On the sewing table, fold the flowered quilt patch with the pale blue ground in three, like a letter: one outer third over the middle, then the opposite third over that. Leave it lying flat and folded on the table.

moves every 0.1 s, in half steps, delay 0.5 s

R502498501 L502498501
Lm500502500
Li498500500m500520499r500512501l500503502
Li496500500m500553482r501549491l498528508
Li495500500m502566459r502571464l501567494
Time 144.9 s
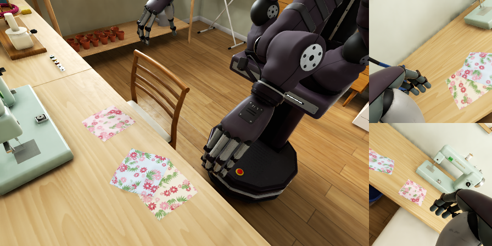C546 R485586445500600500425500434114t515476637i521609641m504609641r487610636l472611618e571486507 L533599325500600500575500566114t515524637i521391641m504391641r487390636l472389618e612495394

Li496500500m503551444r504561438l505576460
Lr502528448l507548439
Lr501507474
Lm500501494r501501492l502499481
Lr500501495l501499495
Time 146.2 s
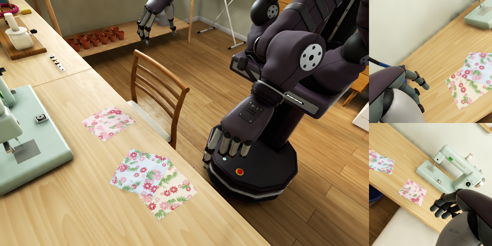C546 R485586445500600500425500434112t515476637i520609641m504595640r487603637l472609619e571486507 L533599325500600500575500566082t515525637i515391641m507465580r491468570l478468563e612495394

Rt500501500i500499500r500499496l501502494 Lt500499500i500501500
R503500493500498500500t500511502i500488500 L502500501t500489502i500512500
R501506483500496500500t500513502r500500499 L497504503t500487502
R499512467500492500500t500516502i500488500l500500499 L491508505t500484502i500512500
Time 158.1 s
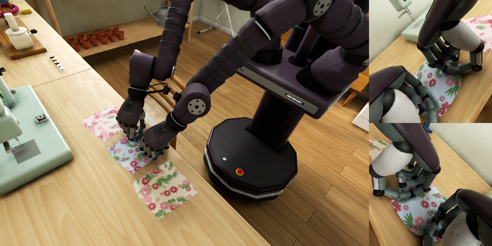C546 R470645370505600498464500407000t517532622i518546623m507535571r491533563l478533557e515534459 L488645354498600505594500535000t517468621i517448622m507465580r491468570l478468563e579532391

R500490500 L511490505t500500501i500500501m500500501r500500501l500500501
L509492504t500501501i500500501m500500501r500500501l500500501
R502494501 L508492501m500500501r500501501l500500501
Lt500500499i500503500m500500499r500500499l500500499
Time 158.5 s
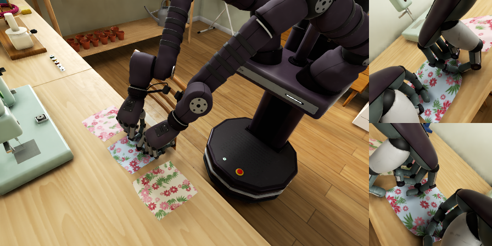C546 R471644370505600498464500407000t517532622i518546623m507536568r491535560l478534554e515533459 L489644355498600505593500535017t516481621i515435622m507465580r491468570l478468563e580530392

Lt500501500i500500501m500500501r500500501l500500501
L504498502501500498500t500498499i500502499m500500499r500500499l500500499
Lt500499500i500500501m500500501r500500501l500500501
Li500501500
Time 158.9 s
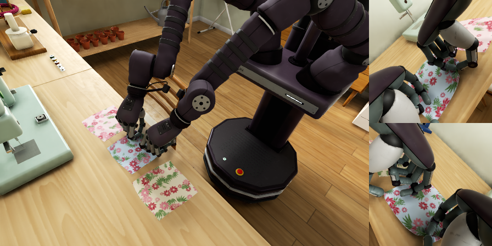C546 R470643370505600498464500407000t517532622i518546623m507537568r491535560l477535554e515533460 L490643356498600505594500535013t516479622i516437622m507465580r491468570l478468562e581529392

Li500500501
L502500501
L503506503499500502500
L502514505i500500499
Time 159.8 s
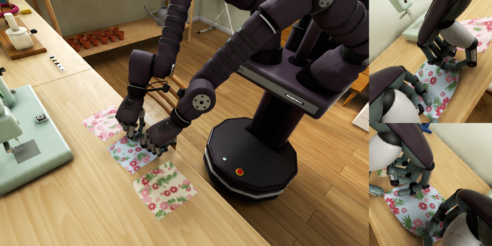C546 R470643370505600498464500407000t517532622i518546623m507537568r491535560l477535554e515533460 L491642356499600505593499535011t516477621i516439623m507465580r491468571l478468563e581528392

L494504498i500504501
L493502497t500498501i500504501
L491502496i500504501
L492502494t500498500i500504501
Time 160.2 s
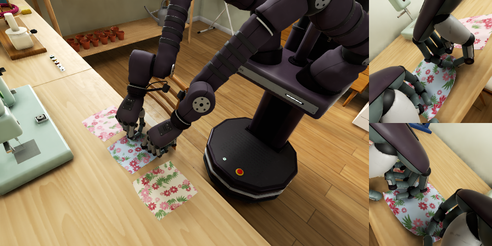C546 R470643370505600498464500407000t517532622i518546623m507537568r491535560l477535554e515533460 L491645356498600505593500536011t516477621i516439622m507465580r491468571l478468563e580530393

L493504495500498500500t500497500i500504501
L495502496t500496500i500504501
L496502498t500496500i500504501
Lt500496500i500504501
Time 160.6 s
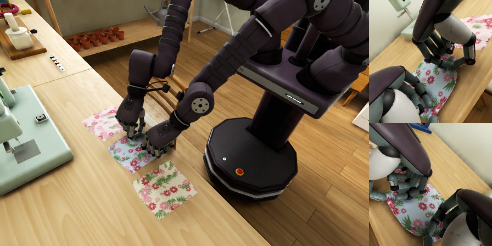C546 R470643370505600498464500407000t517532622i518546623m507537568r491535560l477535554e515533460 L490645356498600505593500535003t517473621i517445622m507465580r491468571l478468563e579531393

L500502500i500504501
Lt501497500i501504501
Lt501500500i500500501
Lt501496498i501503498m500500499r500500498l500500498
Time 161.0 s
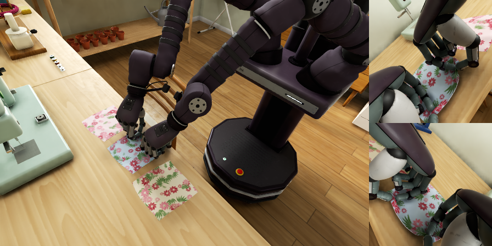C546 R470643370505600498464500407000t517532622i518546623m507537568r491535560l477535554e515533460 L488645355498600504593500536000t517470621i517451622m507465580r491468571l478468563e579532392

Lt500494498i500504498m500500496r500500496l500500497
L504502502
Lm500500496r500500496l500499497
Lt501495498i501504498m500500496r500499496l500499497
Lm500500496l500499497
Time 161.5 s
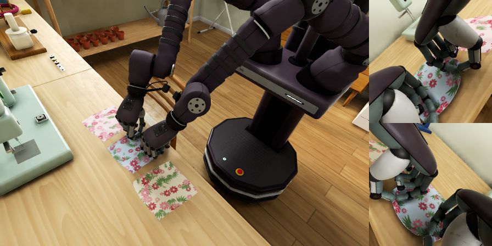C546 R470643370505600498464500407000t517532622i518546623m507537568r491535560l477535554e515533460 L487645355498600504593501536000t517469622i518454623m507465580r491468570l478468563e579532392

Lm500500496r500499497l500499497
L504496500m500500496r500499497l500499497
R504496502 L504488500501502498500r500499497l500499497
R503490499503500499500 L503478497503502497500m500499497
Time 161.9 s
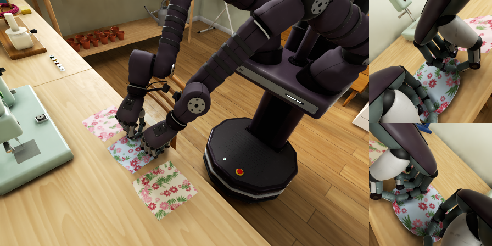C546 R470643370505600498464500407000t517532622i518546623m507537568r491535560l477535554e515533460 L487645355498600504593501536000t517468622i518455623m507465576r491468566l478468559e579532392

R499480497506500496500 L500468496507502494500r500499498l500499499
R492472492511500489500 L496464490511500489500m500499498
R486468488515500485500 L489466485516500483500
R488472488516500483500 L490470483516500483500
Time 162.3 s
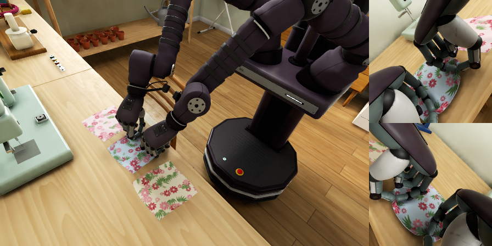C546 R470643370505600498464500407000t517532622i518546623m507537568r491535560l477535554e515533460 L488645355498600504593500536000t517468622i518455622m507465570r491466561l478466555e579532392

L493478486
R499490497
hold
hold
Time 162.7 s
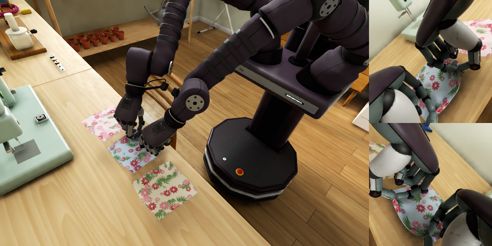C546 R470640370508600502464505407000t517532622i518546623m507537568r491535560l477535554e514534461 L487641355502600508593495535000t517468622i518455623m507464568r491465559l478465554e581531388

hold
hold
hold
hold
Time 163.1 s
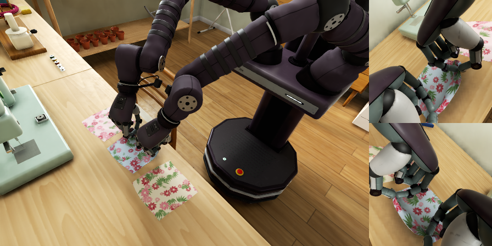C546 R468638369514599508465512407000t517532622i518546623m507537568r491535560l477535554e512540461 L486638353509599514593487535000t517468622i518455623m507464567r491465559l478465554e583534379

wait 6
R496496494507500494500 L494498493507500494500
R490496487514500488500 L486496486514500488500
R484498480519500482500 L481498479520500484500
R483502480519500480500 L480502474520500483500
R484504480519500482500 L484506476
R487508484515500485500 L488508478507498494500
R492510488 L491510481500498500500
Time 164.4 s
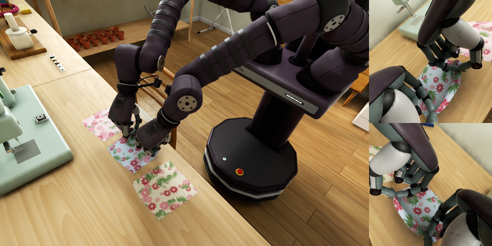C546 R468638369515599509465513407000t517532622i518546623m507537568r491535560l477535554e512541460 L486638353509598515593486535000t517468622i518455623m507464567r491465559l478465554e583535378

R495510491503500497500 L492508488496500505500
L494504493
hold
R502498501499500502500
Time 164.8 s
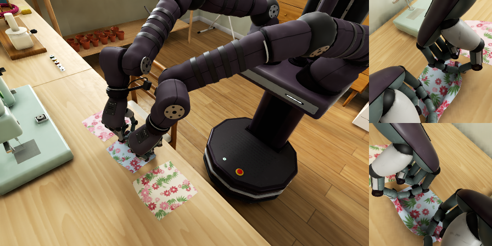C546 R465638366524595518467526409000t517532622i518546623m507537568r491535560l477535554e512551451 L483638350517595524591475533000t517468622i518455623m507464567r491465559l478465554e580548373

hold
hold
hold
hold
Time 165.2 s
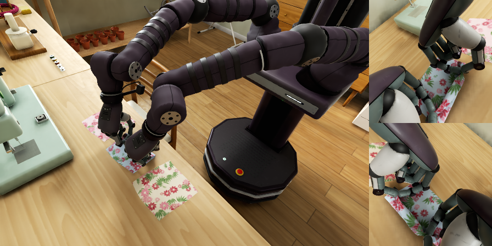C546 R464640364528593522468530410000t517532622i518546623m507537568r491535560l477535554e514558445 L481640348517596524591476533000t517468622i518455623m507464567r491465559l478465554e579553374

hold
hold
hold
L503498499
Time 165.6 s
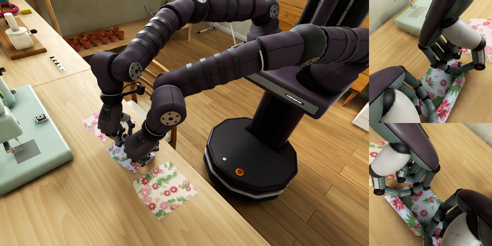C546 R464640364528594521468530410000t517532622i518546623m507537568r491535560l477535554e514558445 L480640347516596523591477533000t517468622i518455623m507464567r491465559l478465554e579553374

L501498498500498500500t500499499i500499499m500500503r500501503l500501502
L500498496497498501500t499505500i498490500m499501507r500502507l500502505
L498498495497500503500t499509501i498485500m500502510r500503510l500503507
L496496494496500505500t499510502i498486500m500501506r500502508l500502507
L496496494496500505500t500505500
L496498494m500499504
L494498493496500505500t500500499
L491494490495498507500
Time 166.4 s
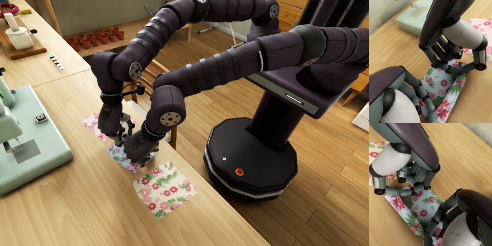C546 R464640364528594521468530410000t517532622i518546623m507537568r491535560l477535554e514558445 L480640347516596523591477534000t517469621i518452622m507464570r491466562l478466556e579554374

L489490485492496508500
L481490477488494512500
L476492470483494515500
L473500465482492516500
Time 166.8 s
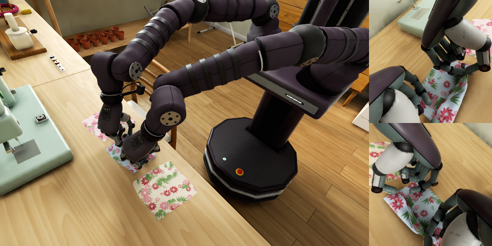C546 R464640364528594521468530410000t517532622i518546623m507537568r491535560l477535554e514558445 L479640346514597521592479534011t516477622i516438622m507465577r491468570l478468563e579554374

L473508465481492518500
L481514473483494515500
L488516482486496512500
L497512492492496508500
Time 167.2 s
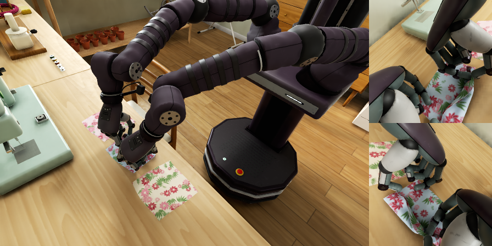C546 R464640364528594521468530410000t517532622i518546623m507537568r491535560l477535554e514558445 L477639343510598518592484536011t516477622i516438622m507465580r491468570l478468563e578554375

L500506496
hold
hold
hold
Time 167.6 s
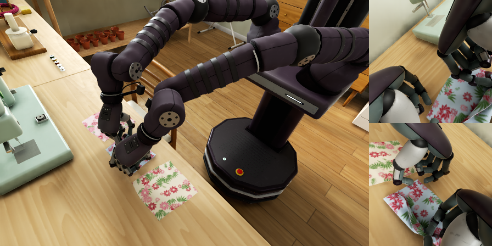C546 R464640364528594521468530410000t517532622i518546623m507537568r491535560l477535554e514558445 L472640337501600508591495541011t516477622i516438622m507465580r491468570l478468563e577555377

L504498502
hold
R503498499499500502500t500502499i500500499m500500502r500499502l501499502
R501500498497500503500t499495500i498509499m500501505r500498506l501498505
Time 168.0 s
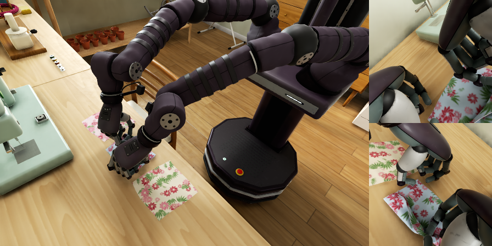C546 R464640364528594521468530410000t517532622i518546623m507537568r491535560l477535554e514558445 L470642336498600505590500543011t516477622i516438622m507465580r491468570l478468563e577555378

R499500497t499491501i498515500m500499506r500499508l500499506
R495500496497500503500t499490502i498514500r500499507l500499506
R496500494497500503500t499494500m500500504r500499505l500499505
R497500492496500505500t500498499m500499506
R497500492496500505500
R494500493496500505500
R489496489492498508500
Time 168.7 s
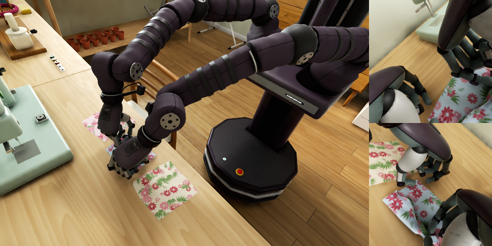C546 R463640364527594520467529410002t516528622i517554622m507537572r491533565l478533558e514558445 L470642336498600505590500543011t516477622i516438622m507465580r491468570l478468563e577555378

R484494482489498511500
R475492477485496515500
R467492469481496518500
R462496467477494523500
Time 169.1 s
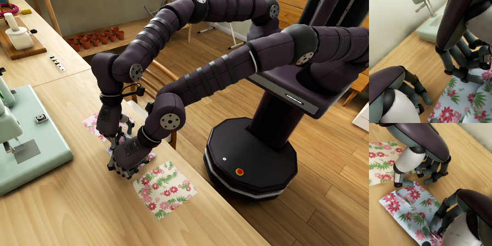C546 R462640363525595518467526409011t516522622i516562623m507535579r491532570l478532563e514558445 L471642336498600505590500543011t516477622i516438622m507465580r491468570l478468563e577555378

R461500464475494522500
R468508473479496519500
R479512483483496515500
R490510492
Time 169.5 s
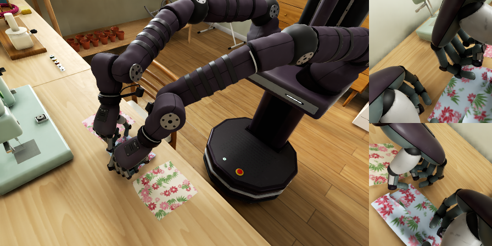C546 R459640360520597514467520408011t516522622i516562623m507535579r491532570l478532563e514559445 L471642336498600505590500543011t516477622i516438622m507465580r491468570l478468563e577555378

hold
hold
hold
hold
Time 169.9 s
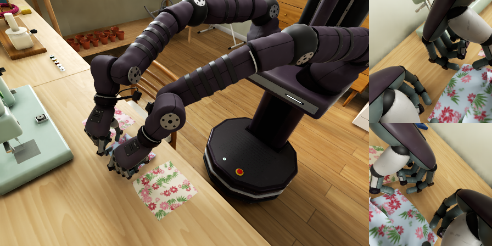C546 R452640354509600503468505405011t516522622i516562623m507535579r491532570l478532563e514561445 L471642336498600505590500543011t516477622i516438622m507465580r491468570l478468563e577555378

hold
R501502498499502502500 L504502502498502499500
R499510497499504502500 L502510501497504501500
R500516496501506503500 L502516501
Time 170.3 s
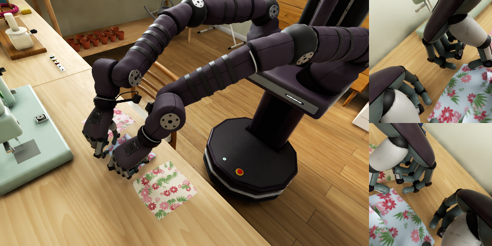C546 R451642352505600498469500405011t516522622i516562623m507535579r491532570l478532563e513562446 L471642336498600505590500543011t516477622i516438622m507465580r491468570l478468563e577555378

R499516497 L502516501
R503512497 L502512501
R503508499 L504508502
R504504502500500500500t500505500i500495500 L506506502t500495500i500504500
R504502506 L507504503
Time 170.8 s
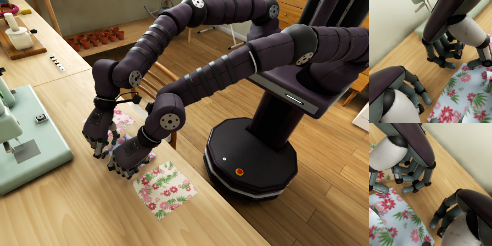C546 R450643352505600498468500405011t516522622i516562623m507535579r491532570l478532563e513562446 L470643336498600505591500542011t516477622i516438622m507465580r491468570l478468563e576556378

R505502509 L509502504i500504500
R507502509i500495500 L511502505i501505500
R507502509 L511502505
R507500509t500496500i501495500 L511502505t500505501i501505500
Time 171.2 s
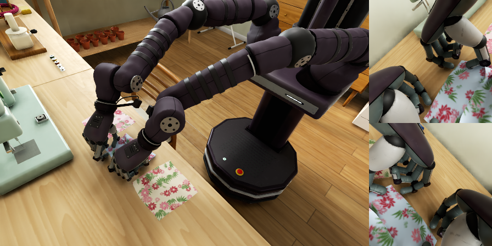C546 R450645352504600499466500406011t516522621i516562623m507535579r491532570l478532563e514564444 L470645336498600504591501541011t516477621i516438622m507465580r491468570l478468563e576557378

R507502509i501495500 L511502505i500505501
R505502509 Lt500505501
Ri500495501 Li500505500
Ri500496501 L508502501i501505500
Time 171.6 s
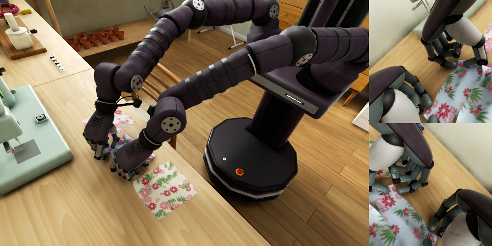C546 R450645352504600498467500406004t516527621i516557623m507535579r491532570l478532563e514563445 L471645336497600504591501541004t516472621i516442623m507465580r491468570l478468563e576556378

Ri500495501 Li501505500
Ri501495500 Li501505500
Ri501495500 Li500505500
Ri500499500 L504502502t499500500i500500499
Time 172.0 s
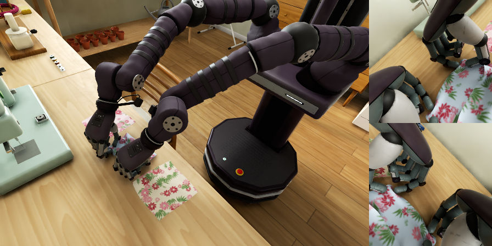C546 R451645353504600498467500406004t516525621i517551622m507535579r491532570l478532563e513562446 L472645337497600504591501541004t516475621i517448623m507465580r491468570l478468563e577554378

Rt500503500i500498499m500500499r500500499l500500499 Lt500497499i500502498m500500498r500499499l500500498
Rt500505500i500498498m500500496r500500496l500500497 Lt500496499i500503498m500500496r500500496l500500497
hold
Rt500503500i500497499m500500496r500500496l500500497 Lt500498500m499500496r500500496l500499497
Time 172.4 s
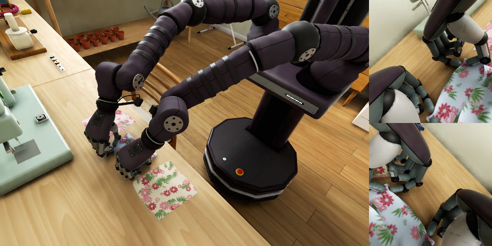C546 R451645353504600498466500406002t516524621i518547623m507535579r491532570l478532563e513562447 L472645337497600504591501541001t516476621i518454623m507465580r491468570l478468563e577553378

Rt500502500m500500496r500501496l500501497 Lt500498500i500502499m499500496r500499496l500499497
R504494502i501496499m500500496l500501497 L504494500m500500496l500499497
R503484503t500502500m500500496r500501497l500501497 L504484500501500498500t500498500i500503499m500500496r500499497l500499497
R505474504497498501500t500503499m500500496r500501497l500501497 L505474504497500501500m500500496r500499497l500499497
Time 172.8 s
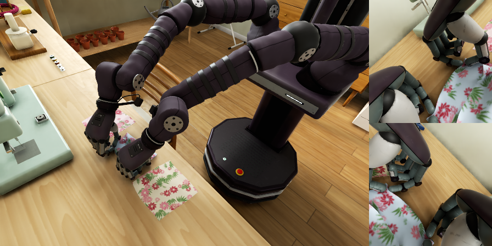C546 R451645354504600498466500406000t516526621i518543622m507535578r491532569l478532562e513562447 L472645337498600504591501541000t516473620i518457621m507464578r491468569l478468561e577554378

R507466509491500505500i500495498m500501497l500501497 L508464508494500504500t501498500m500500496
R510462513487500510500m500501498r500501498 L512464514489500511500t501497499i501504498m500499497r500499498l500499498
R514464519481500514500t501503499m500501498r500501499l500501499 L518466519483500515500r500498499
R516472518483500515500 L520472515483500515500t501497499i501505498
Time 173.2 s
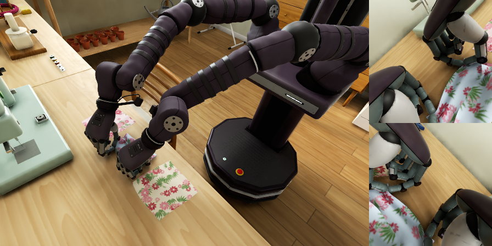C546 R451645354504600499466500406000t516529621i518543622m507535573r491533563l478533558e513561447 L472645337498600504591501541000t516471620i518457622m507464573r491467563l478467557e577553378

R513484516487500510500
Rt501504498 L510488502493500506500
L505494498t501496498
hold
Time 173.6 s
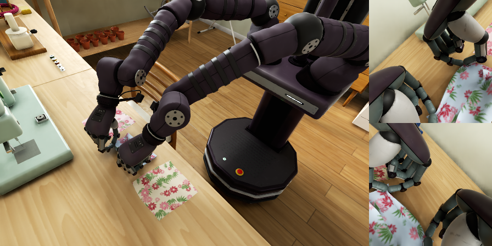C546 R451641355502600495467496406000t516530622i518543623m507536569r491534560l478534554e512556451 L473641338496600502591503541000t516470621i518457623m507464569r491466560l478466554e577548380

hold
hold
hold
hold
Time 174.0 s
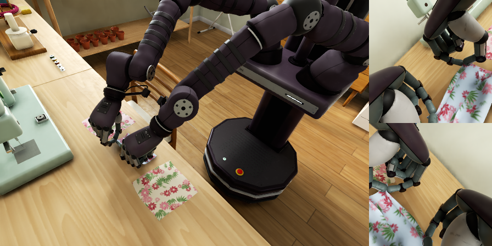C546 R452638356496599488467487406000t516530622i518543624m507537567r491535560l478535554e511547456 L475638339490599494591511540000t516470622i518456623m507463568r491464560l478466554e576541390

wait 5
R513496510493500506500 L512500514493500506500
R524494521486498512500 L522500525486500512500
R534494534482498516500 L531500535481500518500
R536498539480498517500 L533496535479500519500
R535502536480500517500 L533498531479500519500
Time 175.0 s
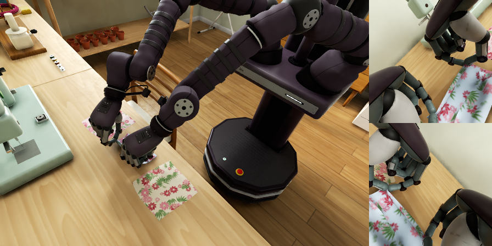C546 R452638357496599487467487406000t516530622i518543624m507537567r491535560l478535554e511547456 L475638339489599494591512540000t516470622i518456623m507463568r491464560l478466554e576540390

R528506536480502516500 L528500527480498517500
R524506532483502515500 L523502523481498514500
R517506527487502510500 L518502519485500511500
R513504516492500508500e508492492 L512500512490500509500
